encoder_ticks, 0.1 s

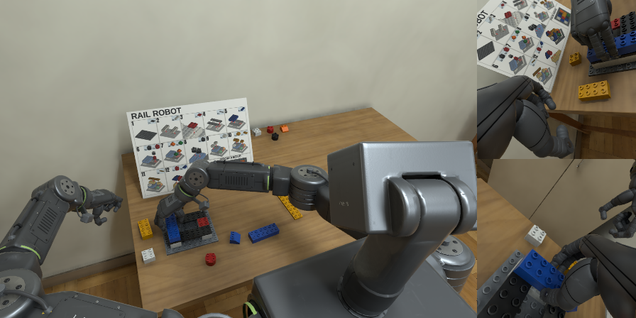R joints 78 -9 -88 53 98 -54 -34, 519 204 53, 0 0 -100, 3 100 0, 26, tips 13 19 104, 20 57 105, 5 58 105, -8 35 47, -19 35 43. L joints 96 64 -106 76 123 -53 -51, 572 364 100, 0 0 -100, -64 77 0, 16, tips 14 -20 91, 14 -59 92, 5 -37 63, -8 -34 55, -18 -33 50. Torso joints 636. Base. Camera -58 247 789, 70 -31 -64, -37 -93 4
2937,1950,1049,2646,3160,1439,1663,26,13,19,104,20,57,105,5,58,105,-8,35,47,-19,35,43,3136,2772,845,2909,3450,1441,1473,16,14,-20,91,14,-59,92,5,-37,63,-8,-34,55,-18,-33,50,636,0,0,2048

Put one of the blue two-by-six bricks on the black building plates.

2936,1951,1050,2646,3159,1437,1663,26,13,18,104,20,58,105,5,59,105,-8,34,48,-18,35,43,3137,2772,845,2909,3450,1440,1474,16,14,-19,91,14,-59,91,5,-37,63,-8,-34,56,-18,-33,51,635,0,0,2048
